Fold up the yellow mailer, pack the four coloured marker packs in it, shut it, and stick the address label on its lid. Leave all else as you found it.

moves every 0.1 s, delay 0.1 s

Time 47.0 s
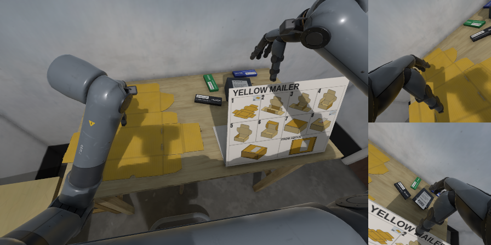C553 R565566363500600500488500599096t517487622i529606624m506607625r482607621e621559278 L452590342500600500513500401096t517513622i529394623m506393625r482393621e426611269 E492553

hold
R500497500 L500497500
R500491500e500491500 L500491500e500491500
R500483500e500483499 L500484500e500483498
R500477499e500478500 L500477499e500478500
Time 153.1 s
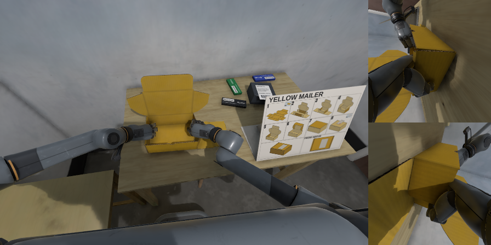C554 R516649365493544590400499492000t516541607i525556607m506545563r486543557e597607257 L456652355493574567400499491004t516460621i525440622m506440622r486439621e382575268 E494554

Li499514495m500509497
Lt505471486i499515495m500510497
Lt505471485m500511496
hold
L500501501t505476489i499511496m500508496
L500503500t504481492i499509497m500507497r500503499
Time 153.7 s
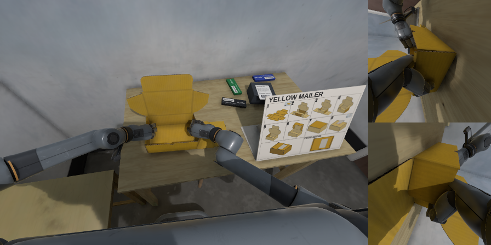C554 R516649365493544590400499492000t516541607i525556607m506545563r486543557e596607257 L456652355494574567400499492003t516460622i525441623m506441624r486440620e382575267 E494554

L500505500t503484494i500507498m500506498r500502499
L500508501t503486495i500505498m500505498
L500510501t503488496i500504499r500501500
L500513500t503489496i500503499
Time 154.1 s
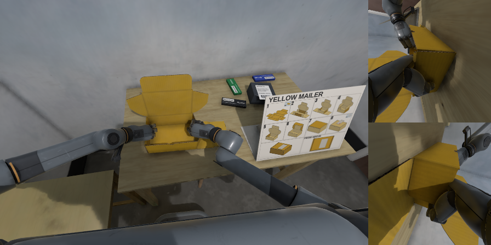C554 R516649366493544590400499492000t516542607i525556607m506545563r486543557e596607258 L456653355494574568400500491004t516461622i525441623m506441624r486440620e383578267 E494554

L499515500m500504498
L499516500t503488496i500504498m500503499
L499517500t503489497i500504499m500502500
L499517501
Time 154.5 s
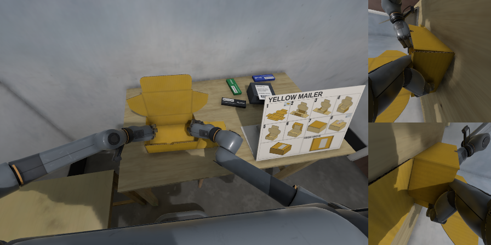C554 R516649366493543590400499492000t516542607i525556607m506545563r486543557e596607258 L456654356494574567400500491005t515463622i525441623m506441623r486440620e383579267 E494554

hold
L499515501
Lt503489496i500503499
hold
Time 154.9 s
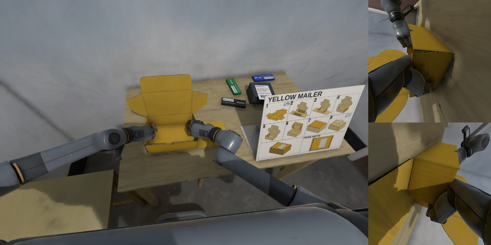C553 R516649366493543590400499493000t516542607i525556607m506545563r486543557e595607259 L456655356494575566400500490005t515463623i525441623m506441624r486440620e383578268 E494554

hold
R499502503499500500500
hold
R499502503503500500500
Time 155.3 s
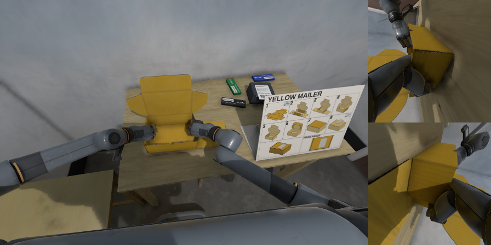C554 R516649366493546588400499493000t516542607i525556607m506545563r486543557e596606260 L456655356493575565400500490005t515463622i525441623m506441624r486440620e383578268 E494554

hold
R499502503499500500500
hold
hold
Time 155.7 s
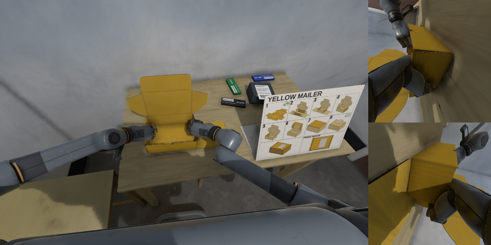C554 R515649366492547588400498493000t516542607i525556607m506545563r486543557e596606261 L456655356493575565400500490005t515463622i525441623m506441624r486440620e383578268 E494554

R499502503501500499500
hold
Rt502510494i499491495 L500511500499502500500t502495499i500502500m500501500
Rt500501500i500499500 L500505499492502500500t500501500i500501500m500501500r500501500
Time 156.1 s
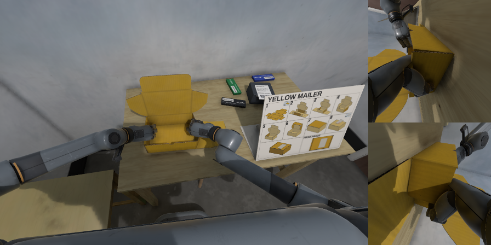C554 R515649366493546588400498493000t516541607i525556607m506545563r486543557e596606260 L456655356494577564400500490006t514463622i525441624m506441624r486440620e383578268 E494554

Rt500499500i500501500 L500502498491501499500i500499500m500499500r500499500
Rt500498500i500502500 L500500500496500499500t500501500i500498500m500498500r500498500
Ri500502500 Lt500502500i500498500m500497500r500497500
Rt500497500i500503500 Lt500502500i500497500m500497500r500496500
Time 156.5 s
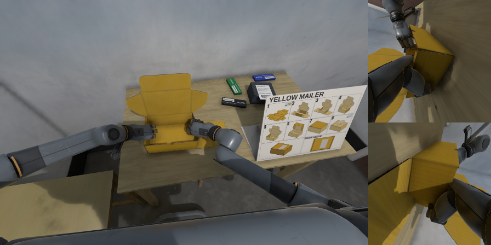C554 R516649366493547588400499493000t515539607i525558607m506545563r486543557e597606259 L456655354494582557400499491010t514465623i525439624m506438624r486439620e383575269 E494554

Rt501489500i501508501m500499505r500499504 Lt501509500i501492500m500493500r499492500
Rt501484501i501514501r500499505 Lt502509501m500493500
Rt501484501i501514501m500500510r500499505 Li500495501
Rt501489502i501507501r500499505 L500500500t501504501
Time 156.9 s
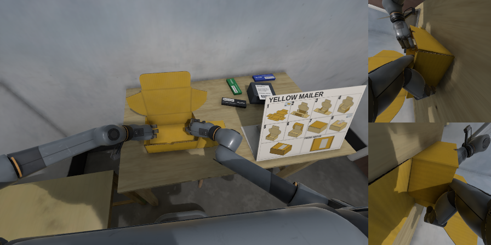C554 R516649366493547588400499493016t516525608i526571608m506543568r487542561e597606259 L456655354494582558400499491026t516474623i526431624m506431624r485431621e383575269 E494554

Rt501494500m500501508r500499504 L501500500t501502500
Rr500499504
hold
L500500500
R498499498t500497500i500503500 Lt500497500i500503500m500502500r500502500
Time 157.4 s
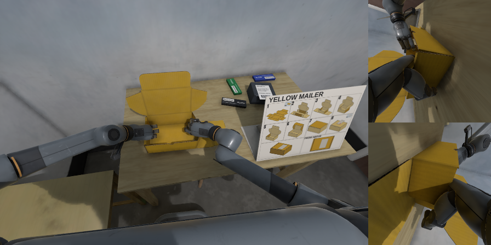C554 R516649366493547588400499493023t517519608i526573609m506544575r487540567e597606259 L456655354494582558400499491029t517476623i526431625m506431624r485431621e383575269 E494554

R493490491t500494503i501507503m500500499 Lt500495500i500505500m500504500r500504500
R489479484 Li499505500m500504500
R498467480t500496502 Lt500496500i499505500m500504500r500504500
R510460479500501501500i500501500 Lt500497500i499505500m500504500r500504500
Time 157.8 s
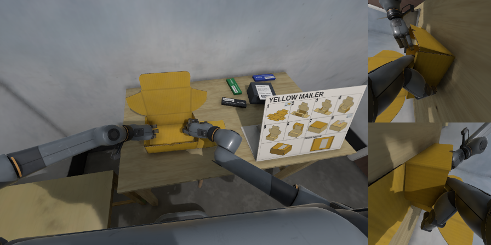C554 R513643361493546588400499493032t517514610i527580612m506544575r487540567e598605255 L456655353494582557400499491020t517471623i525436625m506434624r486434621e383575269 E494554

R517466482496503503500 Lt500497500i499506500m500504500r500504500
R516478487491506505500 L500500500t500497500i499506500m500505500r500504500
R512492492488508506500 L493501499500502500500t500496500i499506499m500505500r500504500
R509501496487509506500 L486501498500504500500t500496500i499507499m500505500r500504500
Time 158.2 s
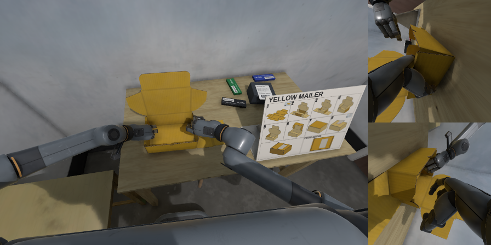C554 R519631354496554584400493499033t517512610i527580612m506544575r487540567e605600250 L456655354495582558400499491011t517468623i524442625m506440624r486439621e382576268 E494554

R508506497486509507500 L483501498500505500500t500501500i500501499m500505500r500504500
R508507498486509507500 L484500499500505500500m500505500r500504500
R510507498486509507500 L484500499500504500500t500499500i500502500m500501500r500505500
R510507498486509507500e497503496 L484500499500504500500t501484495i499509497m500502498r501506500
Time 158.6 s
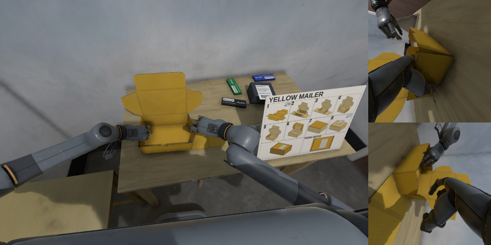C554 R524634353500570572402485515033t517512610i527580612m506544575r487540567e605600249 L450655353499582558400500499008t517469624i524443624m506445625r487444621e382579262 E494554

R509508498486509507500 L484501498500505500500t503470488i499517493m500506496
R509508498486509507500 L484501498500505500500t505462481i498522489m500510495r500505498
R510507499486510506500 L485501498500504500500t505464482r501507497
R510507498486509506500 L486500499500504500500i498522489
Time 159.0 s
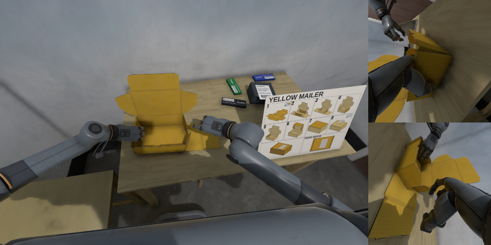C554 R528638351500583555408479532033t517512610i527580612m506544575r487540567e604601248 L443655352503582558400500506003t516465623i524445625m506445624r487447621e381580258 E494554

R510506498487509507500 L491500499
R510507498487509507500
R510508499486509507500 L500500500
R510508499486509507500
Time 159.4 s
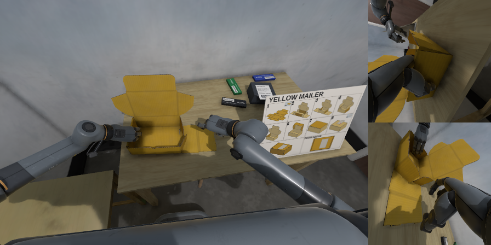C554 R532642349497593538415478549033t517512610i527580612m506544575r487540567e604601248 L440655352505582557400500508003t516465623i524445625m506446624r487447621e381580257 E494554

R510508499486509506500
R510510498486509506500
R509518499488509506500
R508527498490507505500
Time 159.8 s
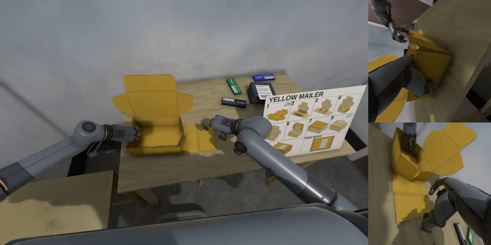C554 R536647348492598518425481564033t517512610i527580612m506544575r487540567e604601248 L440655352505582557400500508003t517465623i524445625m506446624r487447621e381580257 E494554

R505519499494504503500
hold
R500500500
hold
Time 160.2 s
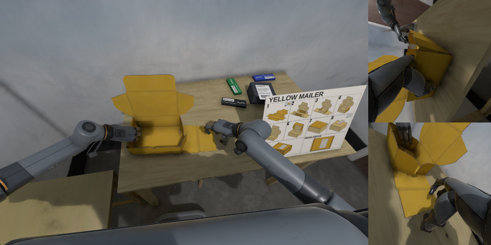C554 R538653347489599512429484569033t517512610i527580612m506544575r487540567e603602248 L440655352505582557400500508003t517465623i524445625m506446624r487447621e381580257 E494554

hold
hold
R500500499
R500499498 L500500499
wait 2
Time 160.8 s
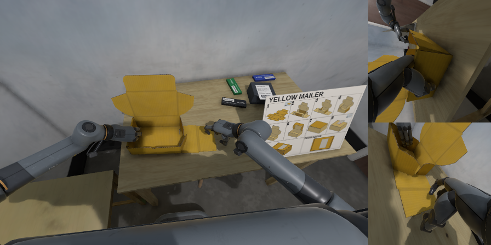C554 R538653347489599512429484569033t517512610i527580612m506544575r487540567e603602248 L440655352505582557400500508003t517465623i524445625m506446624r487447621e381580257 E494554

hold
R484508491500495500500 L500501500
R467515483500490500500
R458517480500488500500 L499503500
R456515482500489500500e482514505
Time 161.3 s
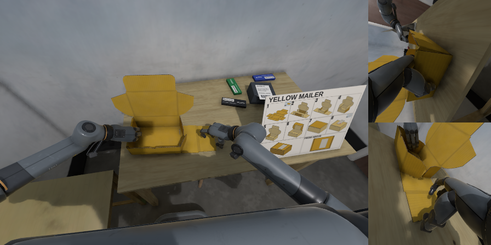C554 R529657342488599511423484562033t517512610i527580612m506544575r487540567e600604250 L440655352505582557400500508003t516465623i524445625m506446624r487447621e381580257 E494554

R453510488500493500500 L499504500
R457504494 Lt506465483i498523489m500508496r501508496
R489499499
R525497504
